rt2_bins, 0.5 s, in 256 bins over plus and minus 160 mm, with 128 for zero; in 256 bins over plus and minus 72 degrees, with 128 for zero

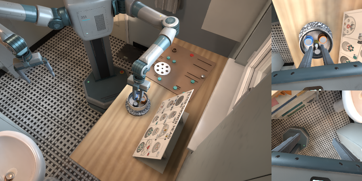R 447 -405 250, 0 0 -100, 0 -100 0, 128. L 698 107 100, 11 -10 -99, 74 67 2, 32. Base. Camera 1245 -96 1088, -52 18 -84, 35 94 -1

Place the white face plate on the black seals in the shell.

0 128 128 128 128 128 128 0 98 166 165 128 130 128 191 128 128 128
